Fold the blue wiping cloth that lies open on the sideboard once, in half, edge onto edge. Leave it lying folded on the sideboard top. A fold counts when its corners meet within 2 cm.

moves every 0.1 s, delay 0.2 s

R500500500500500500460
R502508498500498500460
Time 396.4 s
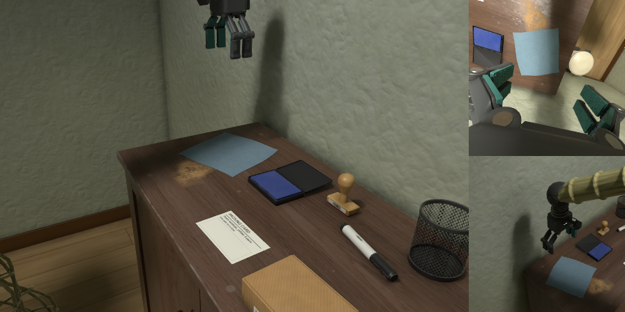C527 R496553485499600500453500588112e418441411

R504520494500495500460
R507534490500492500467
R510544488500490500500
R510549488500489499500
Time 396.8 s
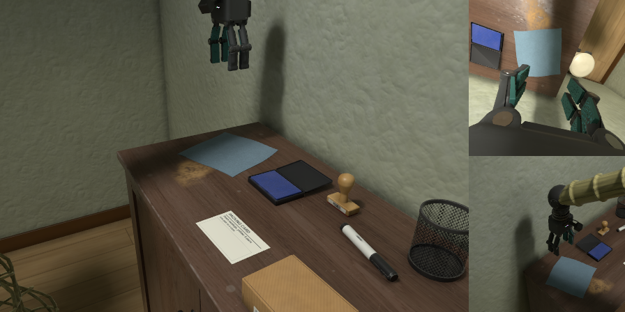C527 R498561483499600500447500585059e423443411

R508551489500489499500
R506552491500488499500
R505552493500488499500
R504544495500490500500
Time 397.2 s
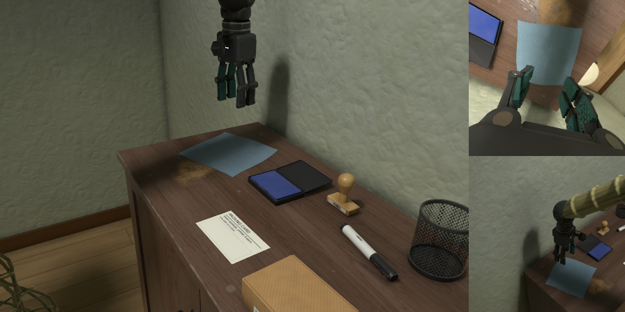C527 R501580479499600500435500576058e432448412

R502531497500493500500
R500516499501496499500
hold
R500500500
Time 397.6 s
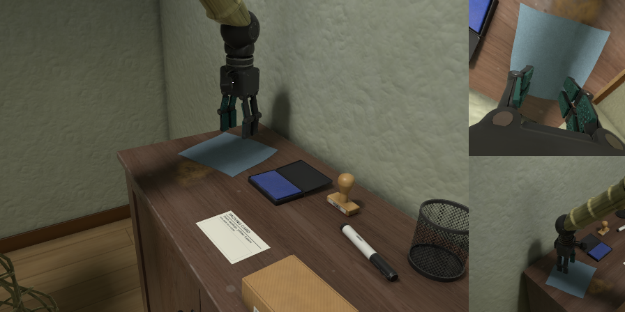C527 R503597477499600500425500567058e442455414

hold
R500500500
R498505500
R497513501
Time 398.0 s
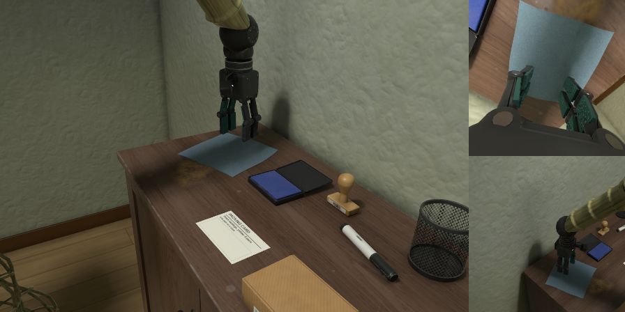C527 R503597477500600500425500566058e443456414

R497519501
R498521500
R499516499
R500508500
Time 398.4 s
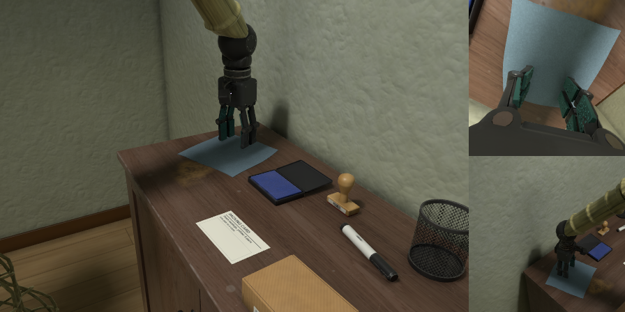C527 R502604477500600500425500566058e445459417

R500503500
R499503500
R499503500
R500503500
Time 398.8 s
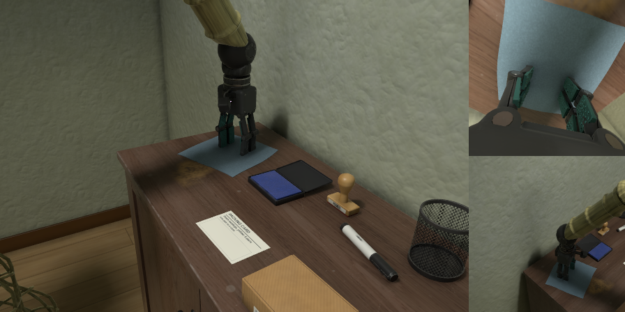C527 R502607477500600500425500566058e446460418

R500504500
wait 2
R500503500500500500493
R499503500
R499503499500500500490
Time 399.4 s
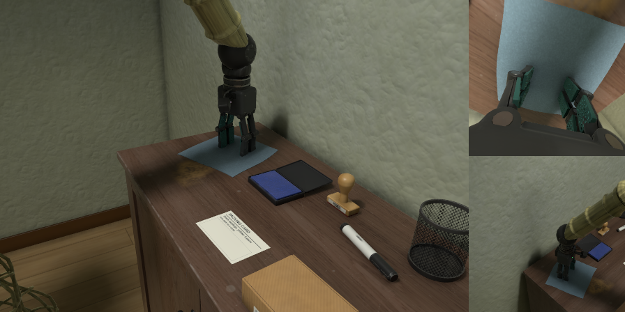C527 R502607477500600500425500566058e446460418

R498503499
R499503499500500500490
R498503498
R499503498500500500492
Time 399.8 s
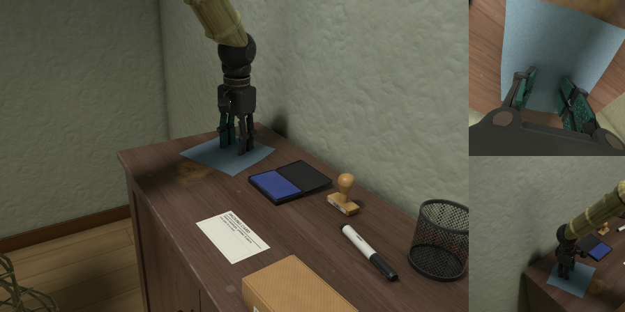C527 R502607477500600500425500566043e446460418

R499503498
R499503499500500500492
R498503499
R498503499500500500492
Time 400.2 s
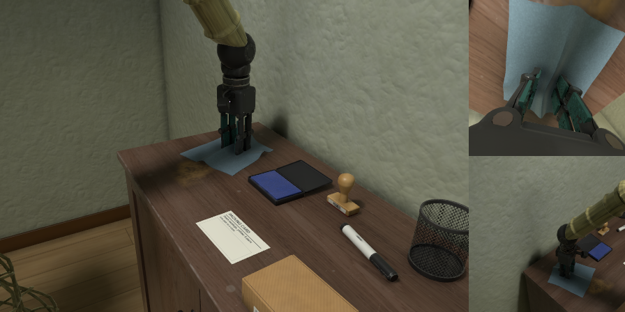C527 R501607476500600500425500566028e446460417

hold
R499503499
hold
hold
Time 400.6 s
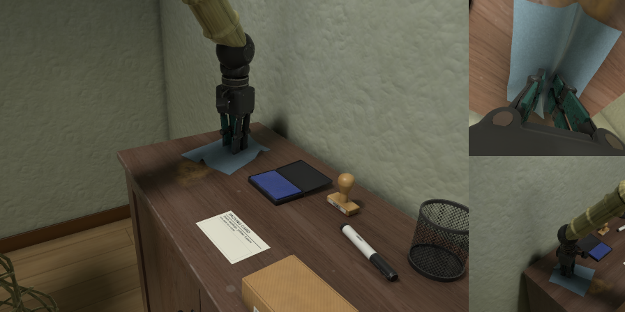C527 R501607476500600500425500566017e446460417

R500500499500500500495
R500499499500500500491
R500499499500500500494
hold
R499500500500500500495
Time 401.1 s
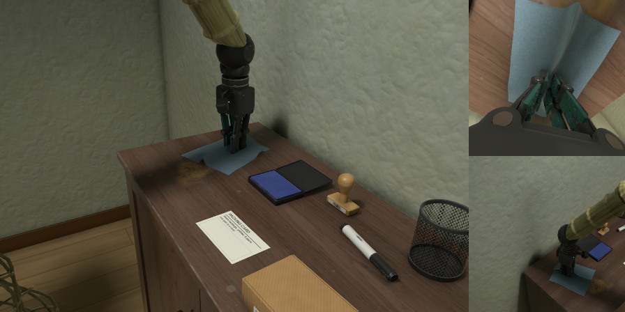C527 R501607476500600500425500566004e446459417

hold
hold
R500499500
R500497501
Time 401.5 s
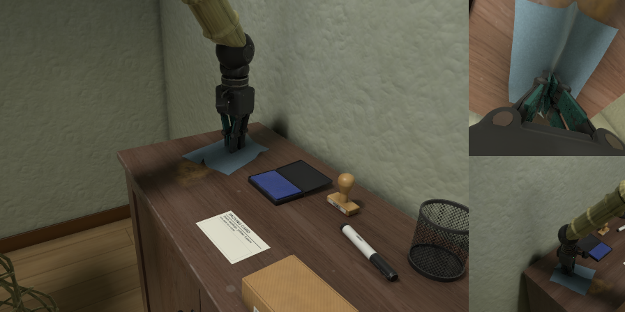C527 R501607475500600500425500566002e446459417

R499495501
R497489503
R495483504
R493478506
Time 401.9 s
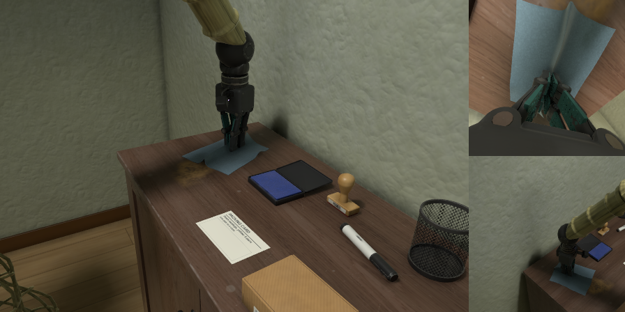C527 R500604476500600500425500566002e444458416

R492477506
R493478506
R494481505
R497486504
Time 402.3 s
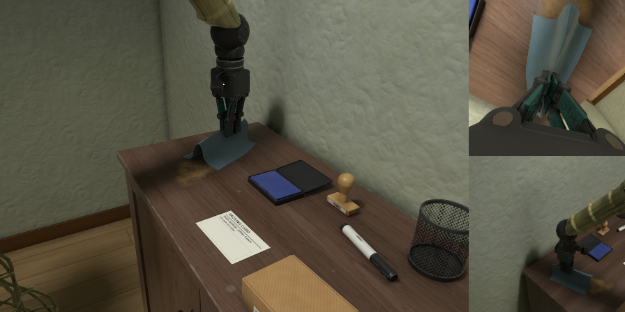C527 R497596478500600500425500566002e440454415

R498491502
R499496501
hold
hold
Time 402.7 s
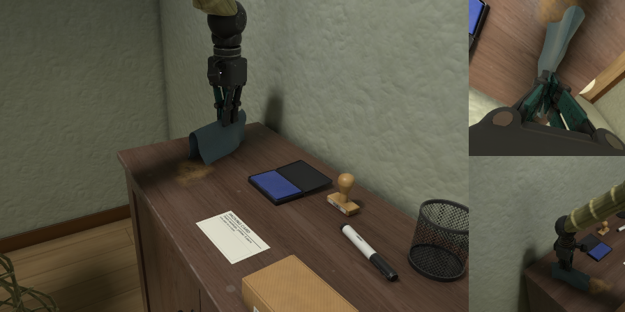C527 R496590479500600500425500566002e436451414

hold
hold
hold
hold
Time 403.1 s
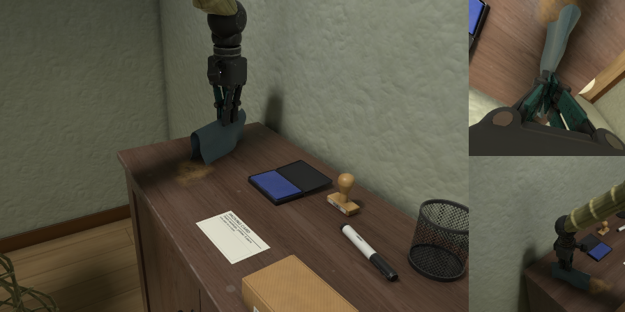C527 R496590479500600500425500566002e437452414

hold
hold
hold
hold
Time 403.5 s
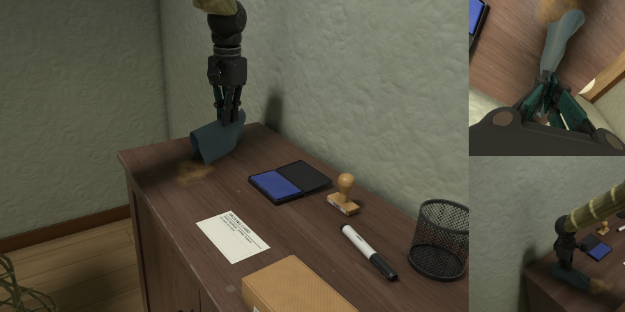C527 R496590479500600500425500566002e437452414

hold
R502499498501500501500
R505498496502500502500
R508498493504500504500
R510499490505500506500
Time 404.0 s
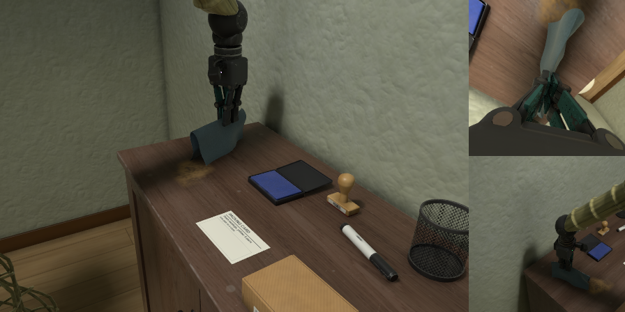C527 R497590479498600502425498566002e438452411

R513501488506500507500
R515504487507500508500
R515507486508500509500
R515511486509500510500
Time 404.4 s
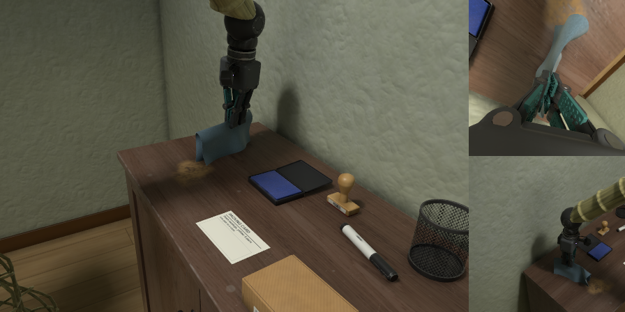C527 R502590475490599509426487566002e446454402

R515514487509500510500
R513517488509500510500
R511517491509500509500
R509516492508500509500
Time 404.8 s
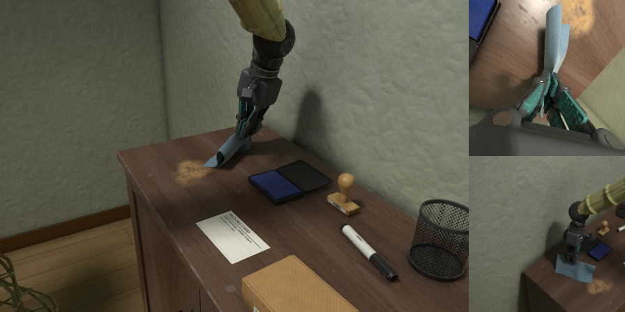C527 R508595469476595521429468563002e462463386

R507515493507500508500
R506513495506500506500
R503510496504500505500
R502506497503500503515
